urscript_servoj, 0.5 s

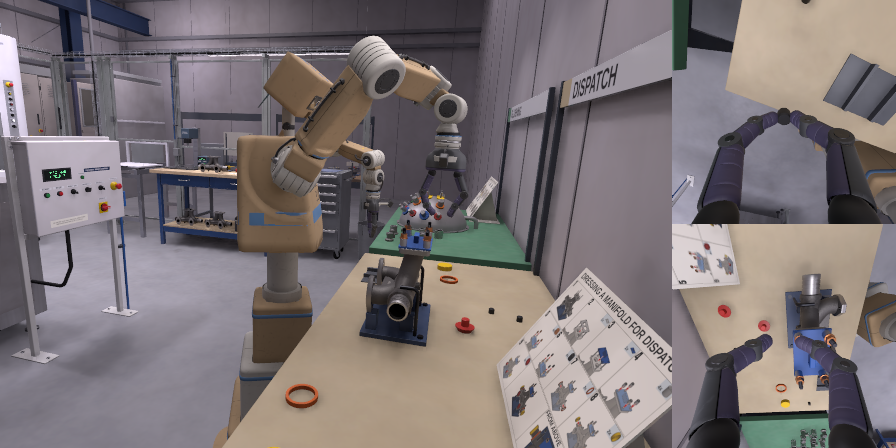R joints 152 29 -138 99 -73 48 -6, 375 -320 353, 0 0 -100, -86 50 0, 26, tips 0 -22 146, 0 21 147. L joints 109 51 -119 104 -72 7 -128, 382 369 124, 2 0 -100, 1 -100 0, 11, tips 0 14 146, 0 -13 146. Torso joints 570. Base. Camera -31 -1230 523, 16 96 -22, 99 -15 4
servoj([2.6503, 0.5133, -2.4152, 1.7304, -1.2756, 0.8355, -0.0984]) # right
rq_move(202) # right
set_thumb([0.000, -0.022, 0.146]) # right
set_index([0.000, 0.021, 0.147]) # right
servoj([1.8991, 0.8859, -2.0738, 1.8163, -1.2636, 0.1171, -2.2303]) # left
rq_move(233) # left
set_thumb([0.000, 0.014, 0.146]) # left
set_index([0.000, -0.013, 0.146]) # left
set_torso([0.570])
set_base([0.000, 0.000, 0.0000])

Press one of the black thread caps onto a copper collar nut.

servoj([2.6550, 0.5096, -2.4169, 1.7244, -1.2797, 0.8421, -0.1047]) # right
rq_move(201) # right
set_index([0.000, 0.022, 0.146]) # right
servoj([2.2954, 0.7093, -2.1662, 1.9151, -1.3022, 0.4536, -2.0099]) # left
rq_move(255) # left
set_thumb([0.000, 0.005, 0.142]) # left
set_index([0.000, 0.000, 0.141]) # left
set_torso([0.567])
set_base([0.000, 0.000, 0.0001])
